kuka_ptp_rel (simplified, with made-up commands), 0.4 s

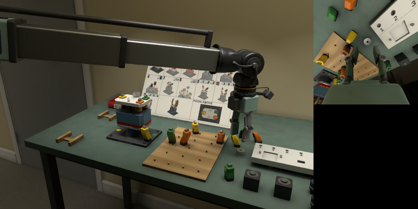R joints 52 82 230 231 0 -82 -14, 611 -717 72, 0 1 -100, -62 -78 -1, 41. Torso joints 706. Base. Camera -176 -850 456, 82 45 -35, 47 -88 -2

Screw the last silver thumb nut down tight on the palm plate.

PTP_REL {A1 0.19, A2 -1.10, A3 2.5, A4 2.4, A5 -0.10, A6 1.29, A7 -0.37}
